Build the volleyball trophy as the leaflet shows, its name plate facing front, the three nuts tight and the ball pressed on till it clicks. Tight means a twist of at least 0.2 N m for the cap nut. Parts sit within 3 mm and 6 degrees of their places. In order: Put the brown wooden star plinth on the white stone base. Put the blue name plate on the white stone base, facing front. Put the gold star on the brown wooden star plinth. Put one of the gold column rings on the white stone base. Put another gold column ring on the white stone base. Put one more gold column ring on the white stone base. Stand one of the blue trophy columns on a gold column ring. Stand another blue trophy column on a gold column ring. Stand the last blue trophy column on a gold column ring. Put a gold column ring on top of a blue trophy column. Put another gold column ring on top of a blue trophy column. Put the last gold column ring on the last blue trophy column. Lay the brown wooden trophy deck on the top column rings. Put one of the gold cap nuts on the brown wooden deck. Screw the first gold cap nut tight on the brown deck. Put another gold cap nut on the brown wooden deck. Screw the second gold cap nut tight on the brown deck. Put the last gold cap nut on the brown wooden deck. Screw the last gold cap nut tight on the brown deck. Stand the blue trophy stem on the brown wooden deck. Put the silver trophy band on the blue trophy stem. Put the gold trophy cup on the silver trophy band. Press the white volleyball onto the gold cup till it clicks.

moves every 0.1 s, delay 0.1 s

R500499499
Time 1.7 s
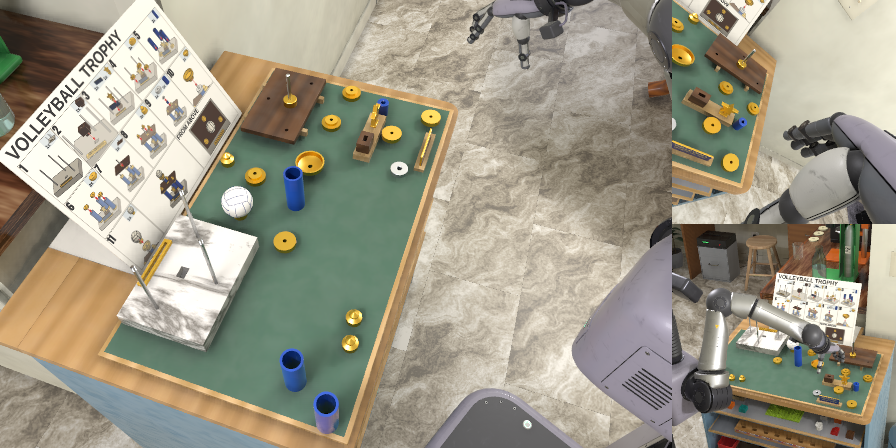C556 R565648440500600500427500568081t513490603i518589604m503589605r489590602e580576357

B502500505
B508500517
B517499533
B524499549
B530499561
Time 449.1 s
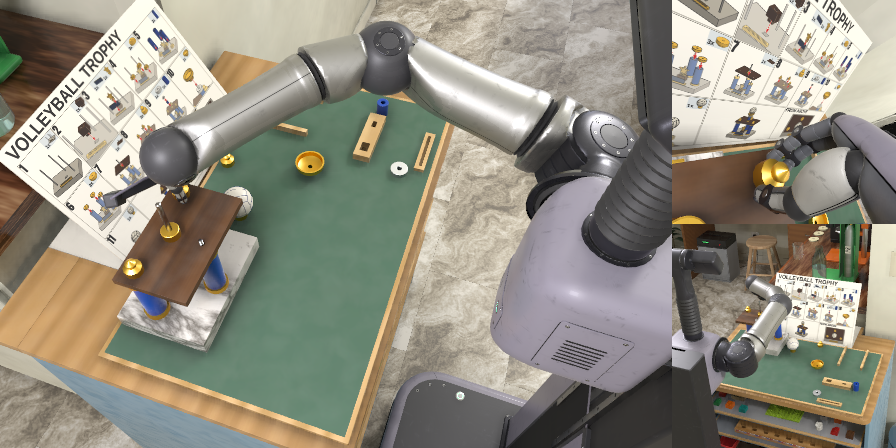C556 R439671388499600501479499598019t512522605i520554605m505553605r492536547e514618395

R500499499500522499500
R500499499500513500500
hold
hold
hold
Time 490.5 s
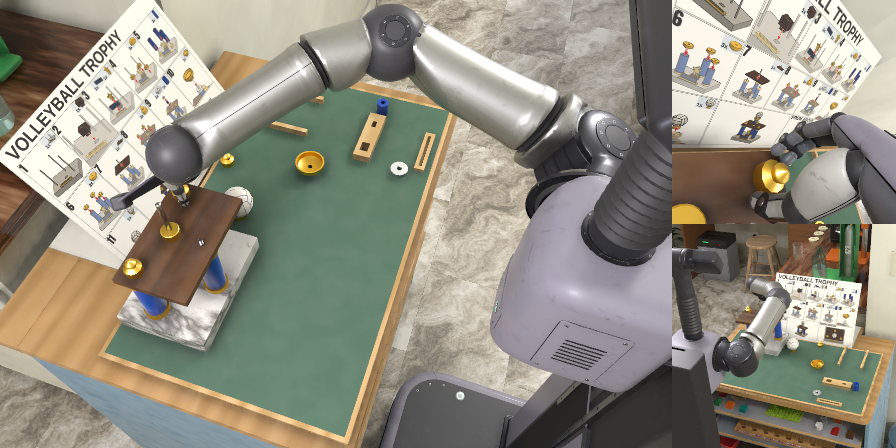C556 R439671388500600501454499589035t512515604i520563606m505563605r492534555e516610396

R501499500500457500500
R501499500500457500500
R501499499500457500500e520506529
R501499499499457500500
R501499499499458500500
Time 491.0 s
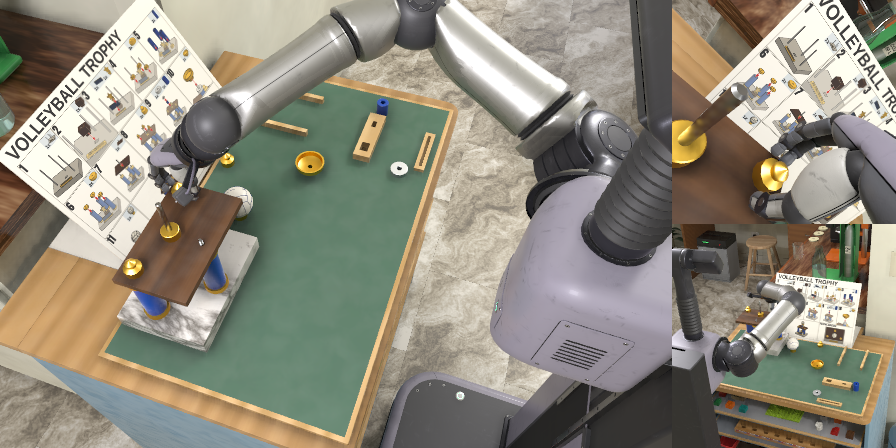C556 R439671388500600501407500536035t512515604i520563606m505563605r492534555e527610412

R500499499500458500500
R500499499500457500500e509519516
R500499499500457500500
R500500500500457500500
R500500499500456501500
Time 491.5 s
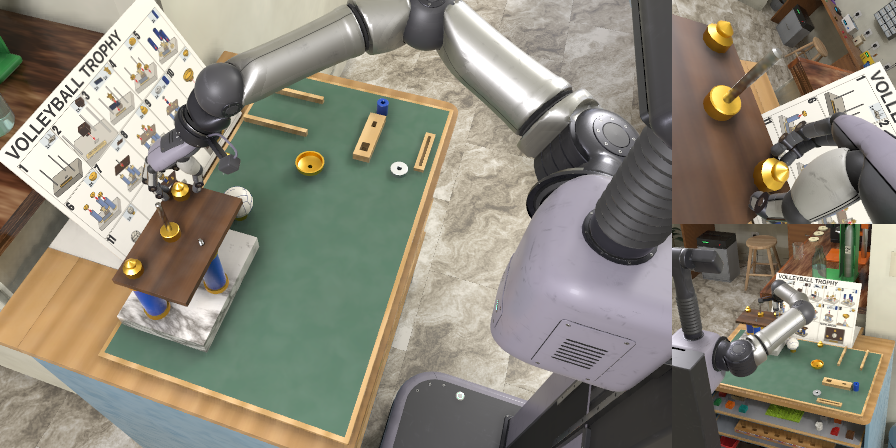C556 R439671388501600500402501480035t512515604i520563606m505563605r492534555e531616418

R500500499500456501500e491528496
R500499498500456500500
R501499498500457500500
R501498498500463500500
R501499498500472501500
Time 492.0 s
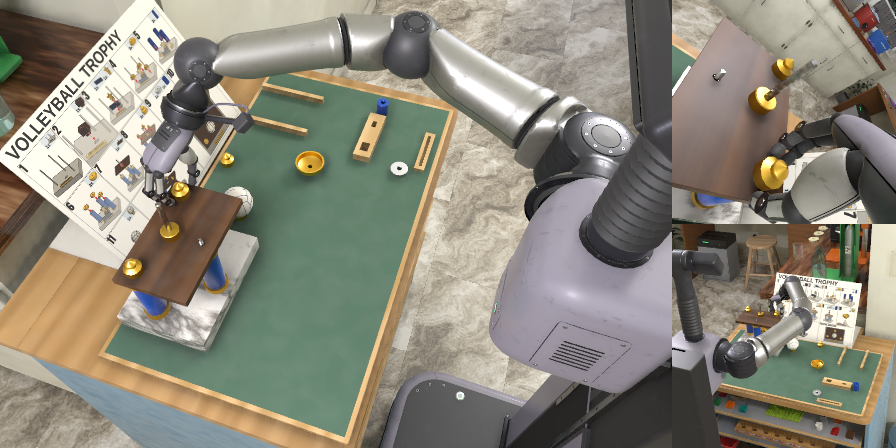C556 R439671388500600500438500421035t512515604i520563606m505563605r492534555e524628413

R501499498500483501500
hold
hold
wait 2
Rt500505500i500494500m500495500
R500499500
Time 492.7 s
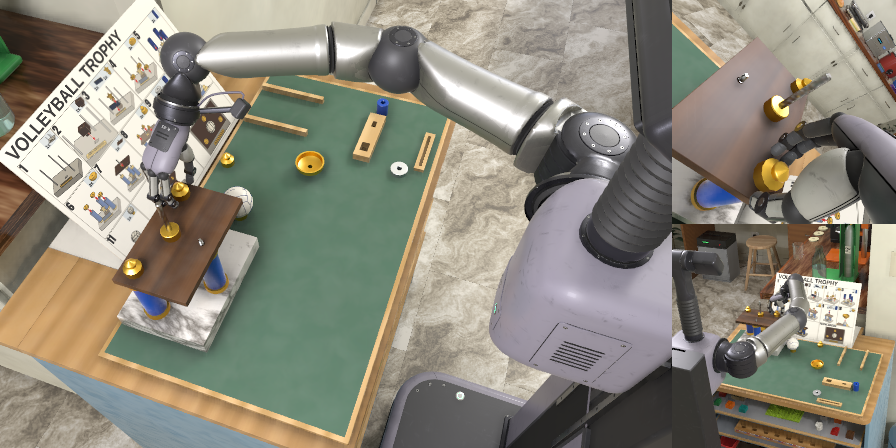C556 R439671387500600500451499413035t512515604i520563606m505563605r492534555e522629410

Rt500505500i500494500m500494500
Rt500504500i500494500m500494500
Rt500504500i500494500m500494500
Rt500504500i499499499m500494499
Rt500501500i499496499m500498499
